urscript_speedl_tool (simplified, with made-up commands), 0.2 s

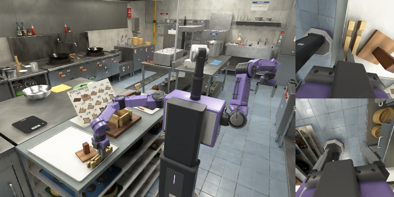R 853 507 1227, 0 100 0, 86 0 -52, 94. L -256 762 849, 0 100 0, -87 0 50, 11. Base. Camera 805, 1 42 91, 100 -2 0

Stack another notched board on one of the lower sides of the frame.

right: speedl(in_tool([0.000, 0.000, 0.000, 0.00, 0.00, 0.00]), a=5)
right: rq_move(0)
left: speedl(in_tool([0.000, 0.001, -0.098, 0.00, 0.00, 0.00]), a=5)
left: rq_move(255)
set_base([0.000, 0.000, 0.00])
